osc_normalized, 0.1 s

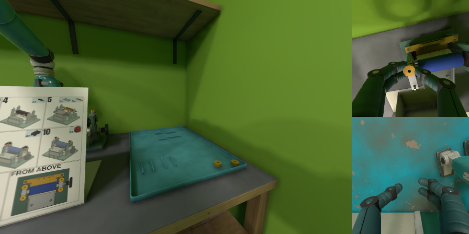R -83 -337 347, 0 0 -100, 34 94 0, 33, tips 0 -26 146, 12 24 147, -12 24 147. L 135 825 974, -1 0 -100, 79 -61 0, 13, tips 0 16 144, 12 -15 146, -12 -15 146. Base. Head 46 11. Camera 170 67 1046, 68 71 -19, 72 -70 0

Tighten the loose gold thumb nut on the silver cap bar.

[0.000, 0.000, 0.000, 0.000, 0.000, 0.000, 0.47, 0.000, 0.000, 0.000, 0.000, 0.000, 0.000, 0.000, 0.000, 0.000, -0.004, -0.004, 0.003, -0.003, -0.009, -0.334, 1.00, 0.000, 0.000, 0.000, 0.000, 0.000, 0.000, 0.000, 0.000, 0.000, 0.000, 0.000, 0.000, 0.000, 0.000]
